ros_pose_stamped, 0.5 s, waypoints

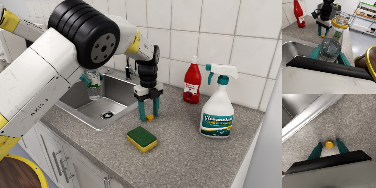R 712 -129 925, 0 0 -100, 94 -34 0, 55. L 632 107 1058, 7 -86 -50, -100 -9 0, 58. Camera 182 -557 1384, 66 59 -46, 65 -76 -4
right_pose: {position: {x: 0.7115, y: -0.1292, z: 0.9251}, orientation: {x: 0.819, y: 0.574, z: 0.000, w: 0.002}}
right_gripper: {position: 0.0553}
left_pose: {position: {x: 0.6320, y: 0.1071, z: 1.0584}, orientation: {x: 0.638, y: -0.586, z: 0.369, w: 0.338}}
left_gripper: {position: 0.0581}

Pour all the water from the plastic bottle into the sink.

right_pose: {position: {x: 0.7122, y: -0.1293, z: 0.9811}, orientation: {x: 0.833, y: 0.553, z: -0.001, w: 0.002}}
left_pose: {position: {x: 0.6321, y: 0.1068, z: 1.0574}, orientation: {x: 0.692, y: -0.504, z: 0.338, w: 0.391}}
left_gripper: {position: 0.0475}
